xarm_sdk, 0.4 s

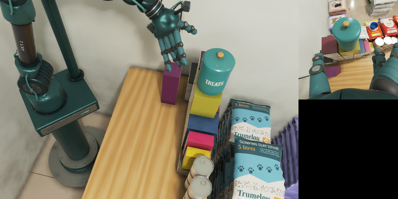R 421 483 569, 56 46 -69, 61 -79 -4, 126, tips 0 -76 144, 35 102 129, 12 74 147, -12 74 147, -35 101 131. Camera 875 46 1157, -47 30 -83, 53 85 1
arm.set_servo_cartesian([421.4, 482.9, 569.5, -176.9, -46.4, 35.5])
arm.set_gripper_position(850)
arm.move_thumb(0.0, -76.5, 144.4)
arm.move_index(34.5, 102.3, 129.1)
arm.move_middle(11.5, 74.3, 146.6)
arm.move_ring(-11.5, 73.6, 146.8)
arm.move_little(-34.5, 100.8, 130.8)

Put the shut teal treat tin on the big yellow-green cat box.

arm.set_servo_cartesian([406.8, 471.4, 588.6, -177.0, -46.2, 35.6])
arm.set_gripper_position(849)
arm.move_thumb(0.0, -75.6, 144.5)
arm.move_index(34.5, 101.7, 129.8)
arm.move_middle(11.5, 74.2, 146.6)
arm.move_ring(-11.5, 72.7, 147.0)
arm.move_little(-34.5, 102.6, 129.2)
